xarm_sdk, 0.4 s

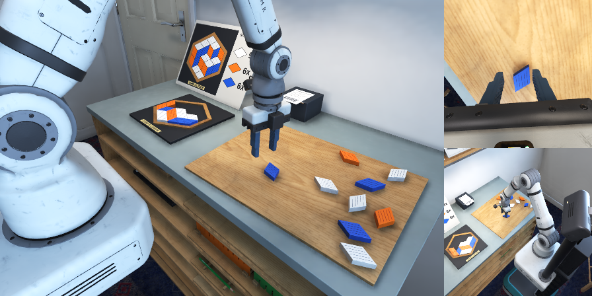R 513 -51 72, 0 0 -100, 98 -20 0, 45. Base. Camera 36 -431 466, 55 63 -54, 74 -67 -2
arm.set_servo_cartesian([513.4, -50.6, 71.6, 179.9, 0.0, 78.2])
arm.set_gripper_position(349)
base.move(0.0, 0.0, 0.0)

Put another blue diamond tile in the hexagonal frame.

arm.set_servo_cartesian([512.1, -81.9, 41.6, 179.9, 0.2, 79.2])
